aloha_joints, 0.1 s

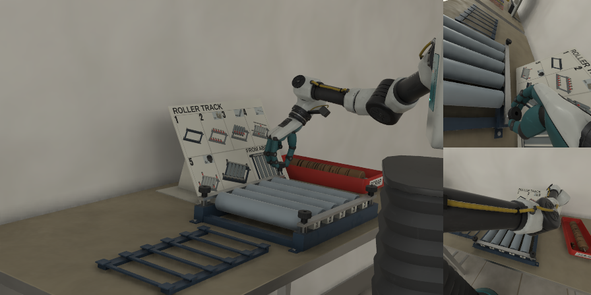R joints 32 57 49 80 -82 -71, 423 -618 103, 0 0 -100, 81 59 0, 23, tips 15 28 124, 25 65 125, 7 66 126, -10 43 56, -22 42 51. Torso joints 428. Base. Camera 219 1360 532, 19 -96 -19, -98 -20 5
[0.550, 0.991, 0.858, 1.404, -1.429, -1.235, 0.24, 0.015, 0.028, 0.124, 0.025, 0.065, 0.125, 0.007, 0.066, 0.126, -0.010, 0.043, 0.056, -0.022, 0.042, 0.051, 0.428, 0.000, 0.000, 0.000]

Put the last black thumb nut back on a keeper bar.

[0.550, 0.990, 0.853, 1.404, -1.428, -1.239, 0.08, 0.017, 0.057, 0.114, 0.022, 0.050, 0.120, 0.006, 0.051, 0.119, -0.010, 0.043, 0.056, -0.021, 0.041, 0.051, 0.428, 0.000, 0.000, 0.000]
